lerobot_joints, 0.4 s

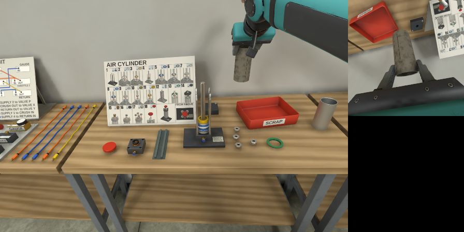R joints -2 -17 99 -13 56 20, 616 -20 327, 67 -16 -73, 24 97 1, 55. Base. Camera -18 317 539, 83 -10 -56, -17 -98 -9
{"j1.pos": -2.3, "j2.pos": -17.2, "j3.pos": 99.4, "j4.pos": -13.1, "j5.pos": 56.1, "j6.pos": 19.6, "grip.pos": 50, "forward.pos": 0.0, "left.pos": 0.0, "turn_left.pos": 0.0}

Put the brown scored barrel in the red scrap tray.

{"j1.pos": 11.5, "j2.pos": -15.0, "j3.pos": 103.8, "j4.pos": -2.5, "j5.pos": 47.6, "j6.pos": 3.8, "grip.pos": 47, "forward.pos": 0.0, "left.pos": 0.0, "turn_left.pos": 0.0}
